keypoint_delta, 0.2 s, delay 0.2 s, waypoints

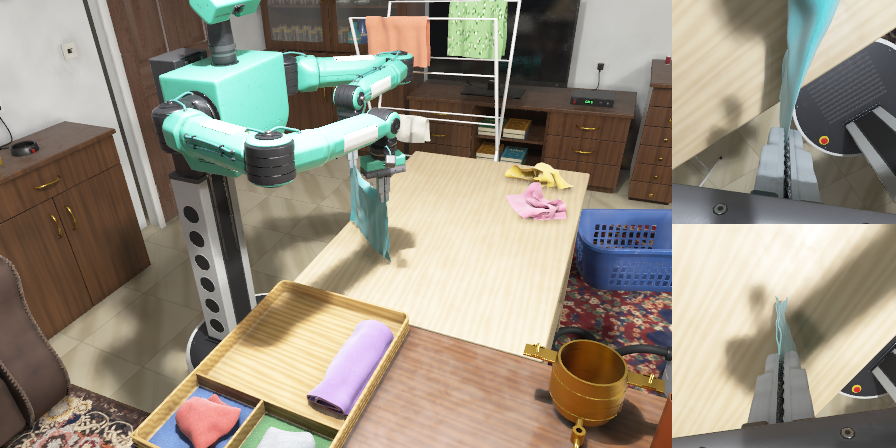R 84 669 1273, -1 100 0, -95 0 -32, 2. L 6 668 1505, 0 100 0, -95 -1 -32, 2. Base. Camera 1668, -3 51 86, 100 7 0

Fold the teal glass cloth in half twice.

R547503545492499504508499495 L477501503507499495492499504 B500500500
